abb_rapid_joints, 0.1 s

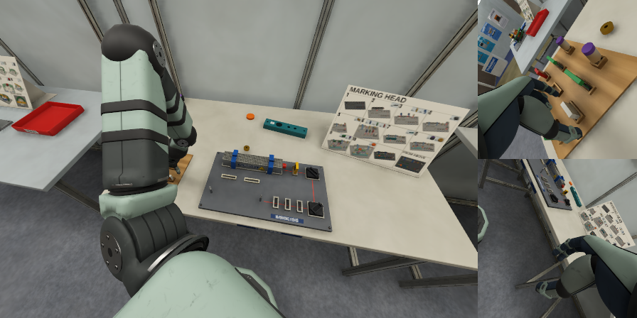R joints 149 36 -66 97 -69 -42 -80, 322 -484 183, 0 0 -100, 57 82 0, 51, tips 12 8 104, 20 71 105, 5 71 105, -8 34 56. L joints 142 33 -28 128 40 10 71, 237 523 77, 0 -1 -100, 36 -93 1, 44, tips 13 -1 105, 13 -78 106, 6 -36 62, -8 -34 55. Torso joints 778. Base. Head 40 52. Camera 111 48 654, 47 40 -78, 64 -76 0
T_ROB_R: MoveAbsJ [148.8,35.9,-66.2,96.6,-68.8,-41.9,-80.2], vmax, fine, tool0;
T_ROB_R: g_MoveTo 50.6;
T_ROB_R: Set_thumb [12.3,7.6,104.4];
T_ROB_R: Set_index [20.1,70.8,105.3];
T_ROB_R: Set_middle [5.0,70.9,105.3];
T_ROB_R: Set_ring [-8.2,33.9,55.6];
T_ROB_L: MoveAbsJ [142.1,33.3,-27.6,128.4,40.0,10.1,71.0], vmax, fine, tool0;
T_ROB_L: g_MoveTo 43.7;
T_ROB_L: Set_thumb [13.0,-0.6,104.5];
T_ROB_L: Set_index [13.0,-77.6,105.5];
T_ROB_L: Set_middle [5.7,-36.3,62.1];
T_ROB_L: Set_ring [-8.2,-33.9,55.0];
Set_torso [777.5];
Set_base [0.0,0.0,0.0];
Set_head [40.1,51.6];

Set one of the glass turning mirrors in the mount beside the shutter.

T_ROB_R: MoveAbsJ [148.8,35.9,-66.2,96.5,-68.8,-41.9,-80.1], vmax, fine, tool0;
T_ROB_R: g_MoveTo 51.1;
T_ROB_R: Set_thumb [12.4,6.8,104.5];
T_ROB_R: Set_index [20.2,70.9,105.3];
T_ROB_R: Set_middle [5.0,71.1,105.3];
T_ROB_R: Set_ring [-8.2,33.8,55.7];
T_ROB_L: MoveAbsJ [142.4,35.1,-29.8,126.4,40.4,7.6,72.5], vmax, fine, tool0;
T_ROB_L: g_MoveTo 43.9;
T_ROB_L: Set_thumb [13.0,-0.8,104.5];
T_ROB_L: Set_index [13.0,-77.8,105.5];
T_ROB_L: Set_middle [5.7,-36.4,61.6];
T_ROB_L: Set_ring [-8.2,-33.8,54.6];
Set_torso [776.7];
Set_base [0.1,0.3,0.0];
